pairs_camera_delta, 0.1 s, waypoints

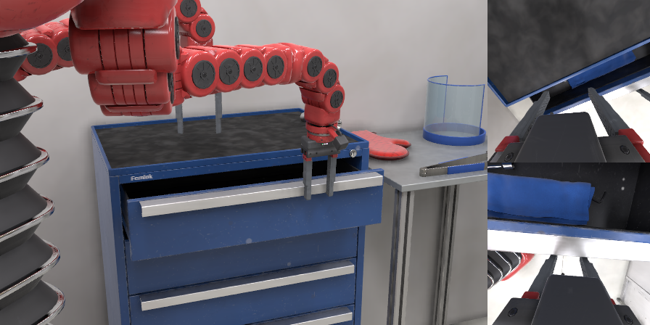R 174 69 1413, 1 92 40, 95 -13 29, 44. L -104 -81 1439, 1 96 29, 100 -1 -3, 78. Camera 1399, -1 -95 -30

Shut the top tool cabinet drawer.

R: position x=-10 y=-7 z=+22 rotation rx=+1.1 ry=+0.0 rz=-0.1 grip=-1 | L: position x=+0 y=+0 z=+1
